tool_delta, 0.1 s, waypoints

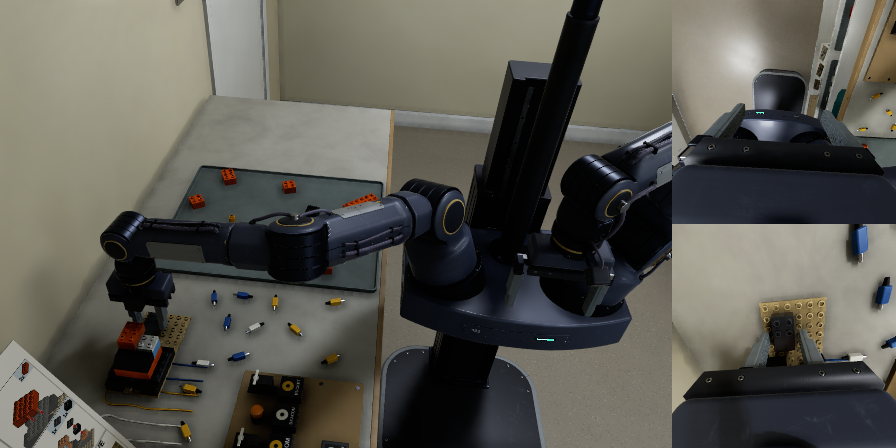R -336 870 731, 0 100 0, 99 0 -12, 42. L 360 642 597, 0 100 0, -99 0 12, 110. Base. Camera 906, 2 64 77, 100 -4 0

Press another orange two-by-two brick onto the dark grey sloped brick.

R522499468501499499500 L500500500500500500500 B500501500
